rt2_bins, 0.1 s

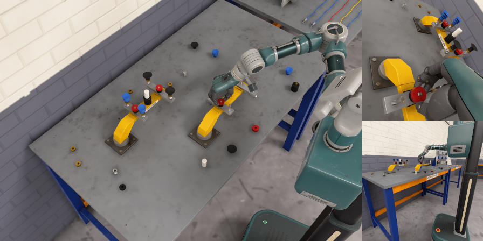R 476 -194 994, 1 0 -100, 83 55 1, 17, tips 9 30 123, 27 62 125, 6 62 124, -10 43 56, -22 41 51. Base. Camera 185 691 2155, 27 -51 -82, -89 -45 -2

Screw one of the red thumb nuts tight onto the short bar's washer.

0 127 128 128 128 130 129 243 123 119 130 130 133 129 129 132 130 128 128 128 128 128 128 128 128 128
